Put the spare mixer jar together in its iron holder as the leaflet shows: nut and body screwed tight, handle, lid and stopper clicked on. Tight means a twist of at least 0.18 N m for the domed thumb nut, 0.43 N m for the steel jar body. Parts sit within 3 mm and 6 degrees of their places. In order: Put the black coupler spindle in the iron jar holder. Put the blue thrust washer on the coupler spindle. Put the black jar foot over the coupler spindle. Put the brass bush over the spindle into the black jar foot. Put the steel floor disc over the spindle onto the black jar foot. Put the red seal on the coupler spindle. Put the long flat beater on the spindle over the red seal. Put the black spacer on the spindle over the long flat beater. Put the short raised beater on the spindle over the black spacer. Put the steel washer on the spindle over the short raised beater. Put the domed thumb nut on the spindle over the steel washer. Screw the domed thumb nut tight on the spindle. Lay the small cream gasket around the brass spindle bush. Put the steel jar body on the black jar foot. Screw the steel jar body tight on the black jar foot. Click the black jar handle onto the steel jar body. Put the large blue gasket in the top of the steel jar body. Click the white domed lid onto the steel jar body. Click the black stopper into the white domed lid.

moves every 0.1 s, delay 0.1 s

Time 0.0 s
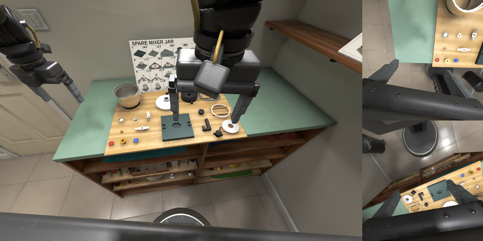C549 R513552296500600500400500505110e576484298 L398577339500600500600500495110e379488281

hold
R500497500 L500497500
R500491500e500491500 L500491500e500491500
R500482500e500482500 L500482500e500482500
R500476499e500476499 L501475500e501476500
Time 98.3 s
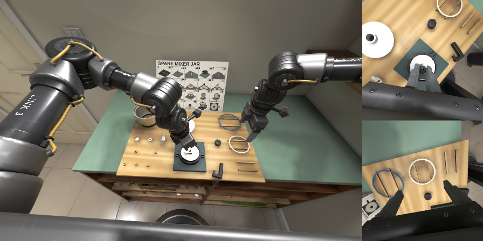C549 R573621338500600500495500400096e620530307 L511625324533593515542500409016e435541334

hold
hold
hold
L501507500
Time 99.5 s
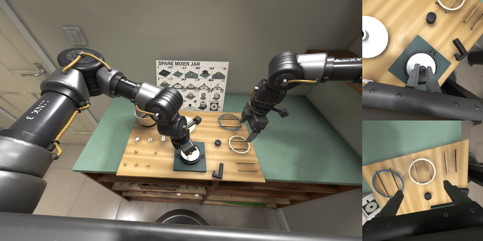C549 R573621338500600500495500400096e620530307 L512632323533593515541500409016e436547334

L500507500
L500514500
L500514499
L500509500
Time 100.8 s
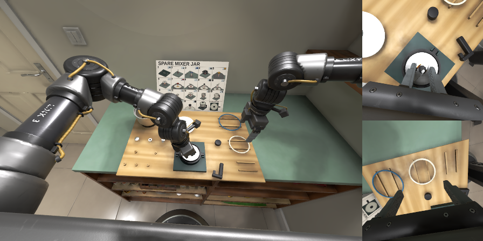C549 R573621338500600500495500400096e620530307 L512637323533593515541500409031e436552334

L500494499
L500482499e502482500
L496475502500508501506e494474499
L488476507499522504500e481476498
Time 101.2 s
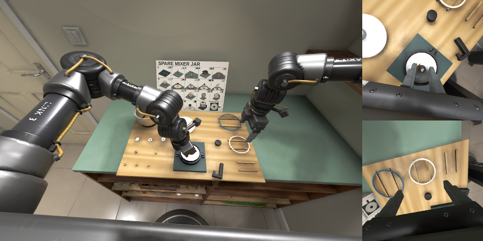C549 R573622338500600499495499400096e620530307 L512633322533593515540500409027e436549334

L479484511498535506500e475483497
L473492515499544508500
L471499517500548508500
L471503517502549509500
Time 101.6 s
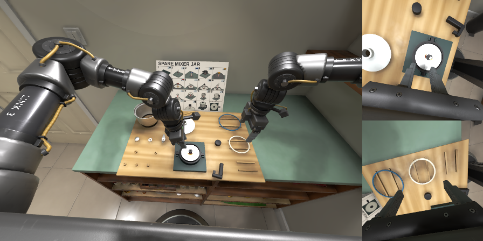C549 R573622338500600500495500400096e620530307 L503628327527596498490500400033e428541333

L470504518504550509500e506483498
L471506518505550508500e510482498
L470508520506549506500e509485498
L470510521507549505500e508487498
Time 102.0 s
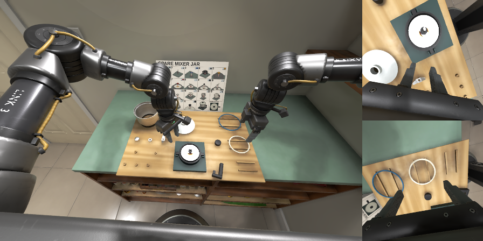C549 R573622338500600500495500400096e620530307 L491630335510599489427500431033e428535332

L472510520508546504500
L476510518508541503500
L482510514506533501500
L487511510504524500500
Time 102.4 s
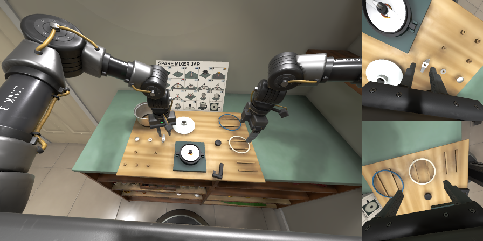C549 R573622338500600500495499400096e620530307 L480634343500600497401500487033e430531332

L492509506503514500500
hold
hold
L501499500500500500500
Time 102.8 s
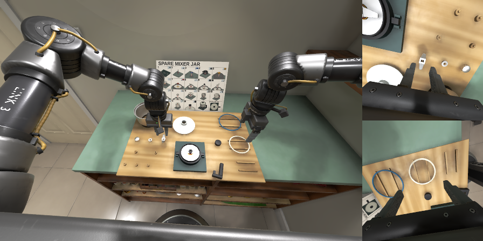C549 R573622338500600500495499400096e620530307 L477637345500600500400500504033e429532332

hold
L500500500
L500502500
L500511500
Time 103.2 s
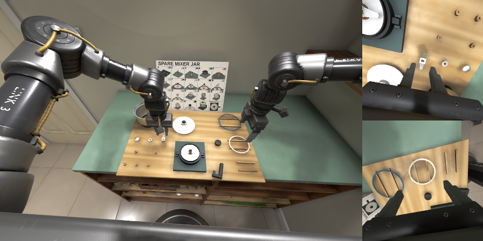C549 R573622338500600500495500400096e620530307 L477637345500600500400500505033e429531332

L500521500
L500526499
L500525500
L499519500
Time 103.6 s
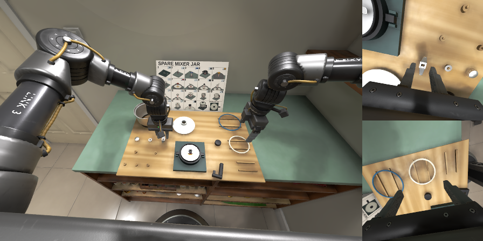C549 R573622338500600500495500400096e620530307 L477645345500600500400500505033e430537333

L499511500
L500504500
hold
hold
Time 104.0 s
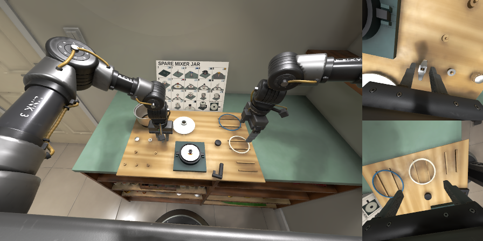C549 R573622338500600500495500400096e620530307 L477649345500600500400500504033e430542333

L500500500500500500466
hold
hold
hold
hold
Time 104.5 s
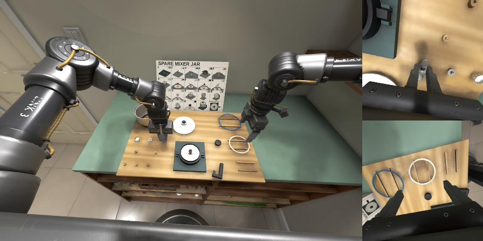C549 R573622338500600500495500400096e620530307 L477650345500600500400500504017e430542333

hold
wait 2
L501489499
L503479498e501482498
L512471492e506476497
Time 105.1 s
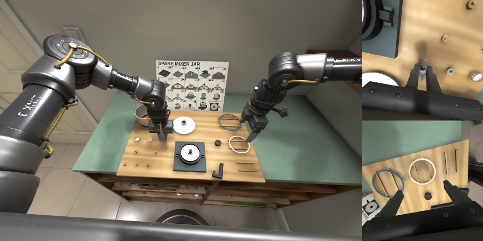C549 R573622338500600499495499400096e620530307 L478646345500600500400500504017e430538333

L522468484e515475496
L533469477
L542471473
L545476470
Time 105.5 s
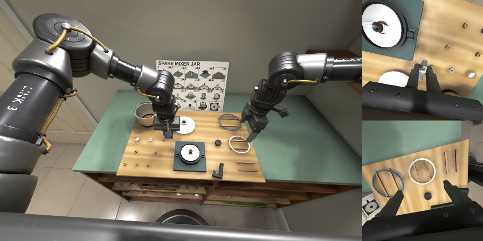C549 R573621338500600500495500400096e620530307 L490633337500600500400500504017e439529331

L545480470
L540486473
L534491477
L525498483
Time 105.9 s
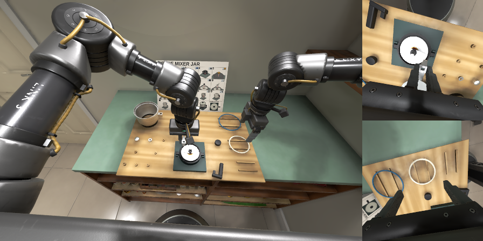C549 R573621338500600500495500400096e620530307 L505627326500600500400500505017e451526329

L517502489e518500496
L508503494
L502501498
hold
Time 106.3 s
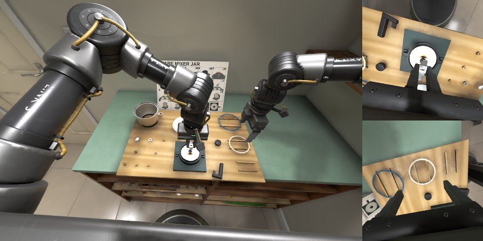C549 R573622338500600500495499400096e620530307 L511627322500600500400500504017e459526328

hold
L499507500500498500500
L499514501500497500500
L499514501
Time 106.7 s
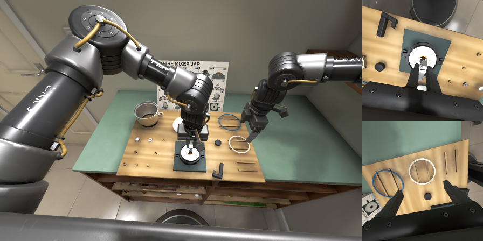C549 R573621338500600500495500400096e620530307 L511629322500600500400500503017e459527328

L499511500
L500508500
L500508500
L500509500
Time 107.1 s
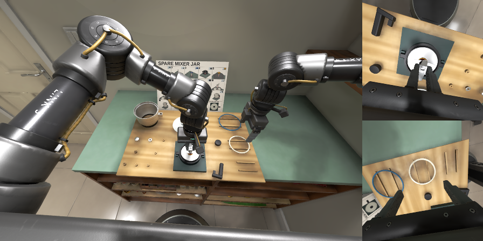C549 R573622338500600500495500400096e620530307 L511633323500600500400500502017e459531329

L500510499
L500506500
hold
hold
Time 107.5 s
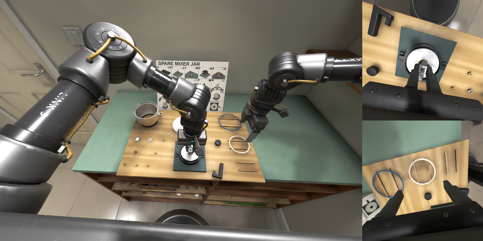C549 R573622338500600500495499400096e620530307 L511636323500600500400500502017e460534329

hold
L500500499500499500514
L500500500500499500511
L500500500500500500500
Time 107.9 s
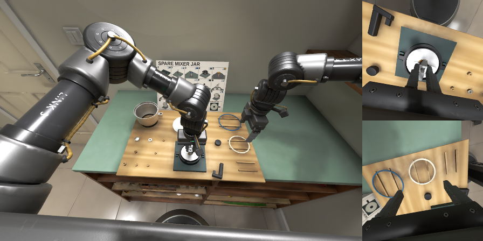C549 R573622338500600500495500400096e620530307 L511637323500600500400500501025e460534329

hold
L499494500
L499484500
L491477503500500500508
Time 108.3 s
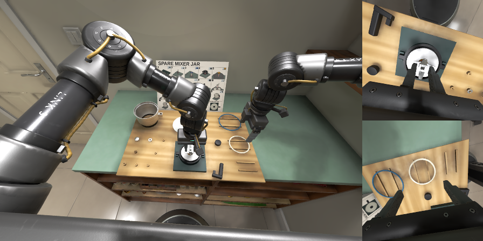C549 R573622338500600500495499400096e620530307 L511635323500600500400500501028e460533329

L478476509
L462483516
L451492521e454487503
L445500524
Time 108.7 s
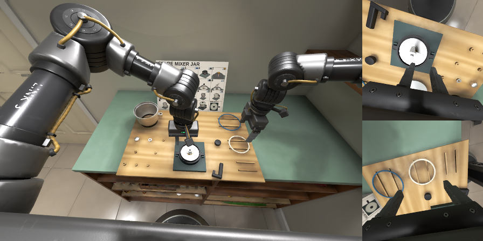C549 R573622338500600500495500400096e620530307 L500627327500600500400500501036e450526330

L444505524
L445509523
L446512522
L450514521
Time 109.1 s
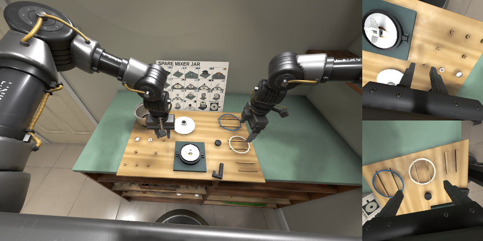C549 R573622338500600500495500400096e620530307 L477629337500600499400500501036e429526330

L458514517e468506496
L469514513
L480513509
L489510505
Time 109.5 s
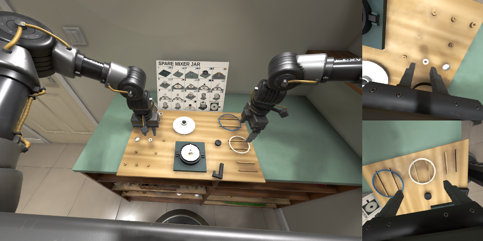C549 R573622338500600500495500400096e620530307 L462635344500600499400500501036e415529329

L496505502
hold
hold
hold
hold
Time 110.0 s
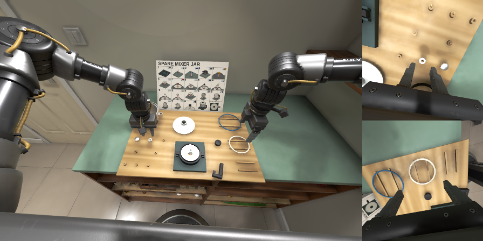C549 R573622338500600500495500400096e620530307 L460637345500600500400500501036e413531329

L501510500
L501521500e499520504
L500527500e497528504
L499525500e497525503
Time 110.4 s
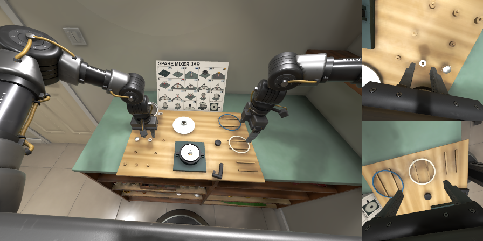C549 R573622338500600500495500400096e620530307 L460643345500600500400500501036e413535330

L499517500e499517502
L500510500e500509501
hold
hold
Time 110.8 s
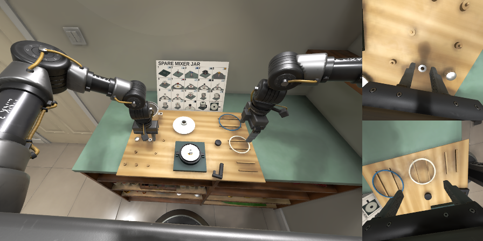C549 R573621338500600500495500400096e620529307 L460649345500600499400500501036e413542331

L500500500
hold
L500500500500500500464
hold
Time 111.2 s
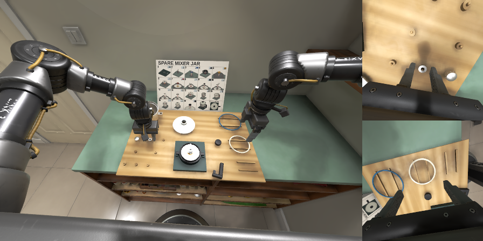C549 R573621338500600500495500400096e620529307 L460649345500600500400500501036e413542331

hold
hold
hold
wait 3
L500489499
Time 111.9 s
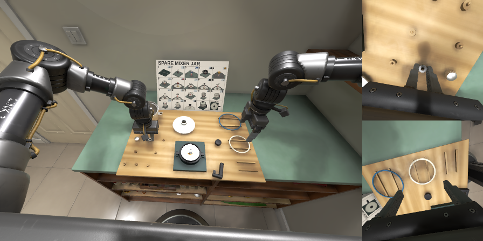C549 R573621338500600500495500400096e620529307 L460649345500600500400500501019e413542331

L503478498
L515470494
L528470487
L540471482
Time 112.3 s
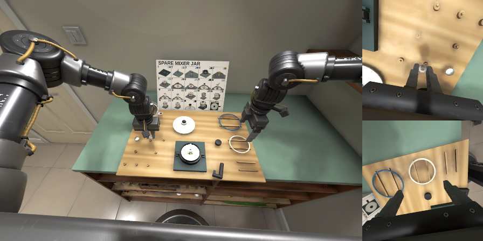C549 R573621338500600500495499400096e620529307 L464640343500600500400500501019e414537330

L549473479e539481504
L553478477e547483503
L554481477
L555485476
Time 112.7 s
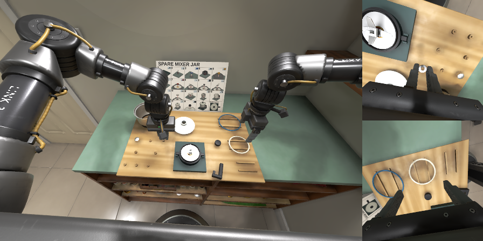C549 R573622338500600499495499400096e620530307 L483631334500600500400500501019e428530331

L553487477
L548492479
L540496483
L528501487
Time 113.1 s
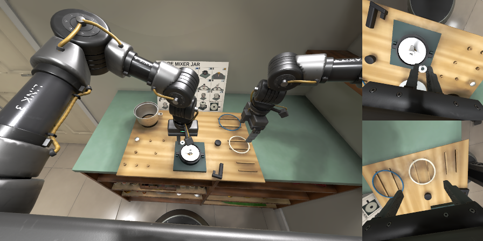C549 R573622338500600500495500400096e620530307 L504626325500600500400500501019e448528330

L518504491
L509504496
hold
hold
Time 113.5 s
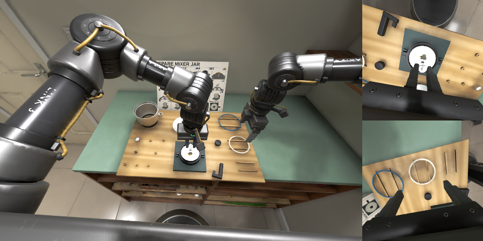C549 R573622338500600500495500400096e620530307 L511627322500600500400500501019e457530329

hold
L500507500
L500514500e503507501
L500514500
L499510501
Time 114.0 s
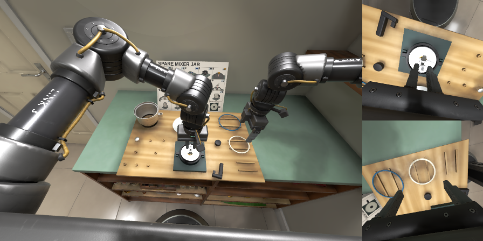C549 R573622338500600500495500400096e620530307 L511630322500600499400500501019e458532330

L500507501
L500506500
L500506499
L499507499
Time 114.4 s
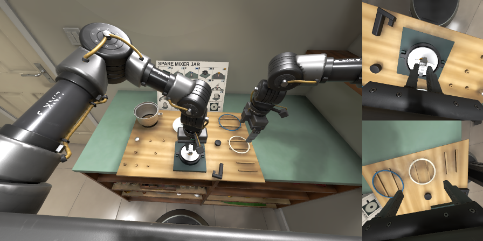C549 R573622338500600500495500400096e620530307 L511634323500600500400500501019e458534330

L499505500
hold
L500500500
hold
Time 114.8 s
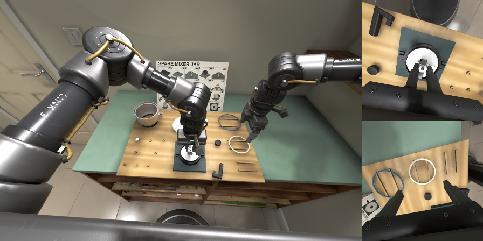C549 R573622338500600500495500400096e620530307 L511636322500600500400500501019e458536330

hold
L500500500500500500514
L500500500500500500511
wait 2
L499494500500500500512
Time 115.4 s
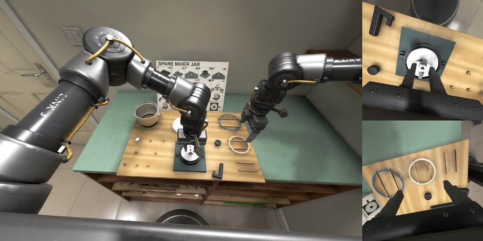C549 R573622338500600500495500400096e620530307 L511636322500600500400500501030e458536330

L498484501500499500500
L488478504500494500500
L471480509500487500500
L456487514500480500500
